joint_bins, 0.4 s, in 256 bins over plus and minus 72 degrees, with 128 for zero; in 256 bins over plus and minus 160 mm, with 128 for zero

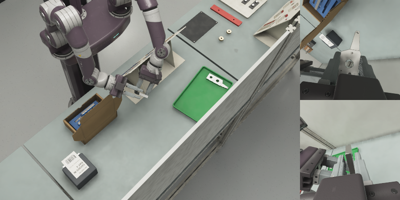R joints 8 7 43 115 -47 -59 42, 501 -110 314, 78 52 -35, 34 -81 -47, 22. L joints -17 29 21 87 58 42 103, 489 -79 276, 7 -62 -78, 78 52 -35, 41. Torso joints 848. Base. Camera 1023 -636 1578, -32 37 -87, 71 70 4

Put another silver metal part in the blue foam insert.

128 128 128 128 128 128 128 0 128 128 128 128 128 128 128 82 128 128 128 128
